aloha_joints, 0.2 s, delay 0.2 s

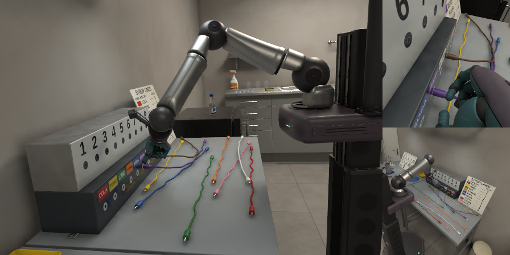R joints 9 64 36 87 89 -73 0, 633 1 90, 48 -8 -88, -18 -98 -1, 8, tips 18 30 107, 18 62 108, 7 43 74, -10 40 66, -22 39 60. Torso joints 804. Base. Camera 397 965 416, 7 -97 -21, -100 -5 -7
[0.158, 1.118, 0.628, 1.521, 1.560, -1.277, 0.008, 0.08, 0.018, 0.030, 0.107, 0.018, 0.062, 0.108, 0.007, 0.043, 0.074, -0.010, 0.040, 0.066, -0.022, 0.039, 0.060, 0.804, 0.000, 0.000, 0.000]

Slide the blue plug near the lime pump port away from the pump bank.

[-0.043, 1.198, 0.683, 1.291, 1.663, -1.421, -0.104, 0.00, 0.018, 0.035, 0.107, 0.019, 0.054, 0.108, 0.007, 0.043, 0.073, -0.010, 0.040, 0.066, -0.021, 0.039, 0.060, 0.804, 0.000, 0.000, 0.000]
